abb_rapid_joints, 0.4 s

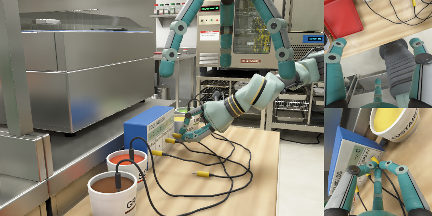R joints 68 60 -84 110 40 -71 -82, 626 -360 48, 81 -13 -57, -57 9 -82, 6, tips 0 -10 147, 10 6 147, -10 6 148. L joints 119 14 -97 76 -104 119 -69, 518 44 288, 0 0 -100, 0 -100 0, 142, tips 0 82 147, 71 -41 147, -71 -41 147. Torso joints 306. Camera 514 453 328, 21 -95 -24, -98 -22 -1
T_ROB_R: MoveAbsJ [67.8,60.2,-83.7,109.8,40.0,-70.5,-81.6], vmax, fine, tool0;
T_ROB_R: g_MoveTo 6.2;
T_ROB_R: Set_thumb [0.0,-10.4,147.0];
T_ROB_R: Set_index [9.8,5.7,146.6];
T_ROB_R: Set_middle [-10.1,5.7,147.6];
T_ROB_L: MoveAbsJ [118.6,13.7,-97.2,75.6,-103.7,119.4,-68.8], vmax, fine, tool0;
T_ROB_L: g_MoveTo 142.1;
T_ROB_L: Set_thumb [0.0,82.0,146.6];
T_ROB_L: Set_index [71.1,-41.0,146.5];
T_ROB_L: Set_middle [-71.1,-41.0,146.5];
Set_torso [306.1];

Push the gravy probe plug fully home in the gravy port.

T_ROB_R: MoveAbsJ [68.0,59.8,-83.7,108.8,40.1,-69.9,-82.2], vmax, fine, tool0;
T_ROB_R: g_MoveTo 3.5;
T_ROB_R: Set_thumb [0.0,-10.5,146.8];
T_ROB_R: Set_index [7.8,4.3,146.0];
T_ROB_R: Set_middle [-8.1,4.9,146.0];
